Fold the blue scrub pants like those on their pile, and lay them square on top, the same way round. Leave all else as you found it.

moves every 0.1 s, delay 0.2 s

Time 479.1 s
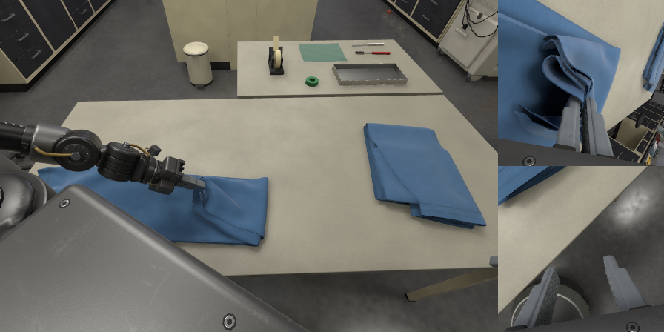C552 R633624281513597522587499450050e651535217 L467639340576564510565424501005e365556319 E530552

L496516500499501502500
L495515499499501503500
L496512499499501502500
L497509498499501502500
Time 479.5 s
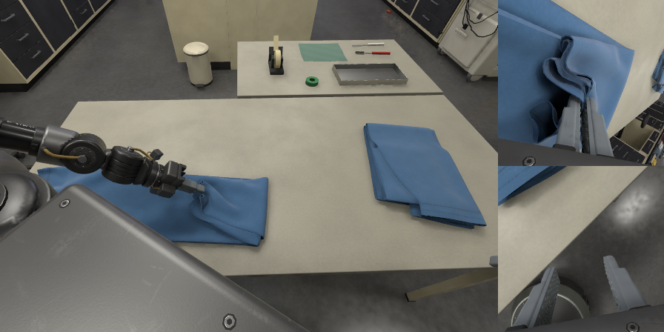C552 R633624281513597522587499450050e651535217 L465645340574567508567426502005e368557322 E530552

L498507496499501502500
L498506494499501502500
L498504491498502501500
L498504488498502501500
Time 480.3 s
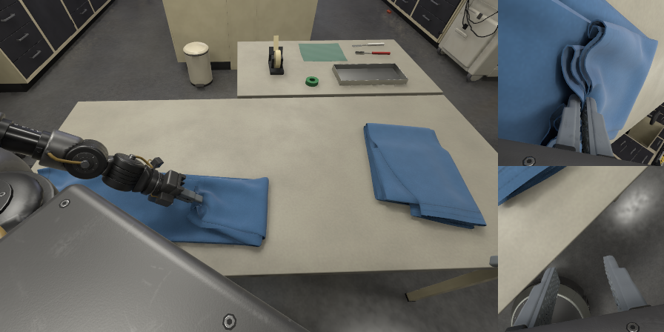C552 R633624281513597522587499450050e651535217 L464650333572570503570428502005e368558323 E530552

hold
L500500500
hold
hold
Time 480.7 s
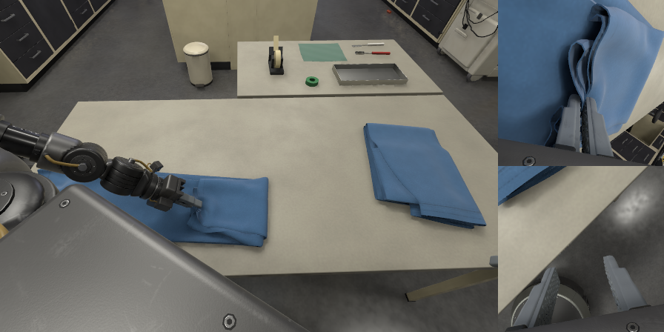C552 R633624281513597522587499450050e651535217 L464650331571570502570429502005e368558323 E530552

L500499499500500500514
L499499499500500500520
hold
L498498500500500500513
L496497500500501501500
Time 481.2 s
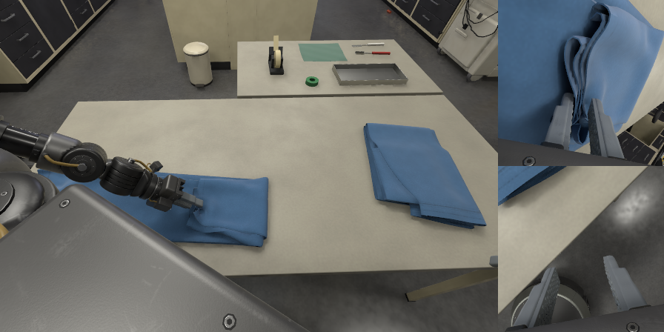C552 R633624281513597522587499450050e651535217 L463650331571570502570429502025e368558323 E530552

L494496500
L490494500500500502500
L485491499500500503500
L480488500500500503500e486491478
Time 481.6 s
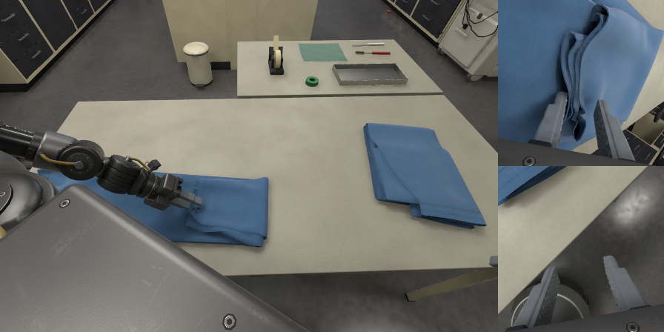C552 R633624281513597522587499450050e651535217 L461648331570571501571430501031e366557319 E530552

L477488500500500503505e485489477
L474488500501499505500e486489473
L471488501502499507511
L467485503502499507500
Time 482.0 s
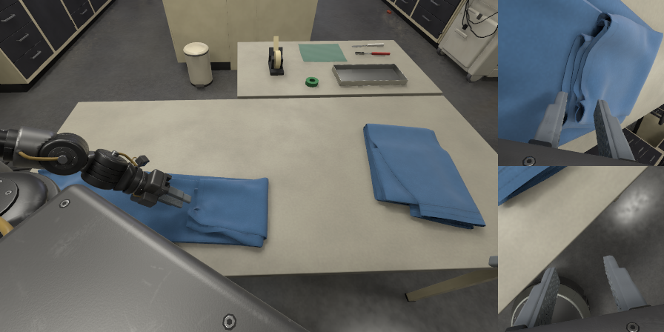C552 R633625281513597522587499450050e651535217 L452643331566575502575434501033e360553309 E530552

L461485504502499507505
L457484505502498507500
L453484505502498507506e490487461
L450485506502498507500e492489462
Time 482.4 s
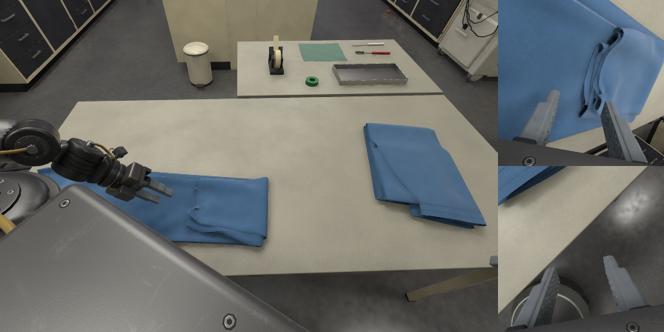C552 R633624281513597522587499450050e651535217 L437637332558581506581441501047e355548295 E530552

L449485506502499507506
L448485507502499508500
L447487508502499508506
L448489508502498507500
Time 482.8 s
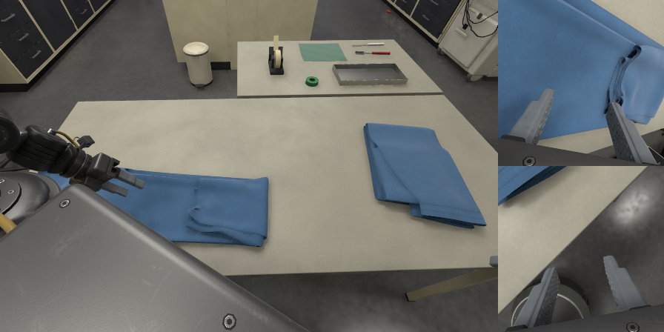C552 R633624281513597522587499450050e651535217 L417631335550586510586450501059e352543281 E530552

L450491508502498507505e500490484
L453493507502499507500
L456496507502499508500
L458499506501499507500
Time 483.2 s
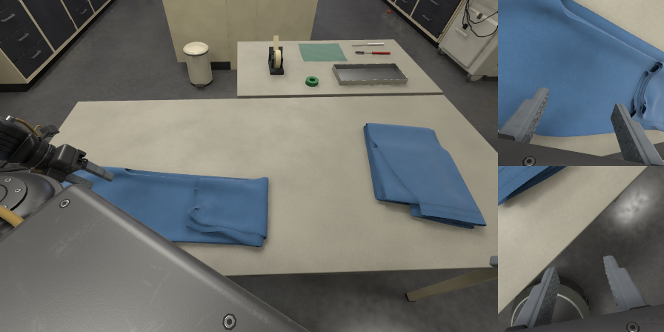C552 R633624281513597522587499450050e651535217 L397627338541590513591458502070e352538274 E530552

L461500507500500506500
L462501507499500506500
L463502507499500506500e501497507
L464503507499500506500
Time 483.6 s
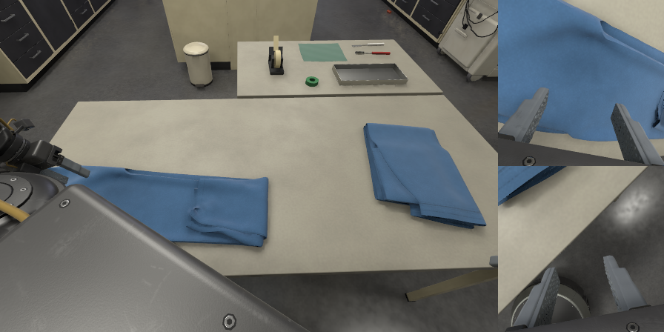C552 R633624281513597522587499450050e651535217 L380627340533593514594466502070e353534275 E530552

L464504507499500505500
L465505507499500506500
L465506507499500506500
L466507507499500506500
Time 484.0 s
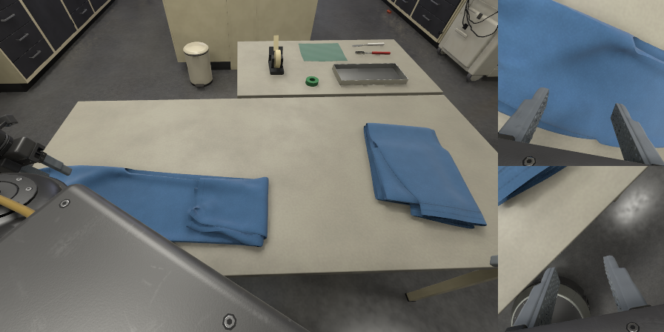C552 R633624281513597522587499450050e651535217 L368628343527595512596472502070e353533277 E530552

L467508507499500505500
L467510508499500506500
L468511508499500506500
L469512507499500506500e501510515
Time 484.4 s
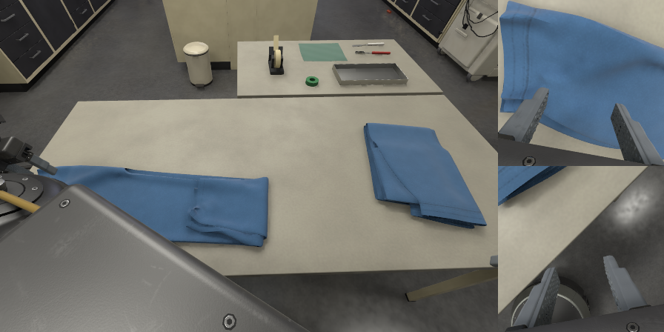C552 R633624281513597522587499450050e651535217 L352631346519598511598480502070e354533285 E530552

L470513507499500506500e502510517
L471515508500501506500e503509519
L473516507499501505500e503511518
L483511505500500504500e502507511
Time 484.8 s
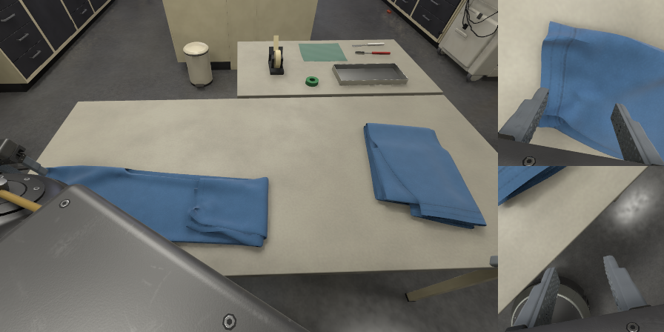C552 R633624281513597522587499450050e651535217 L340637349512599509599488502070e355537292 E530552

Le501503505
L499500499
L501499499500500500500
hold
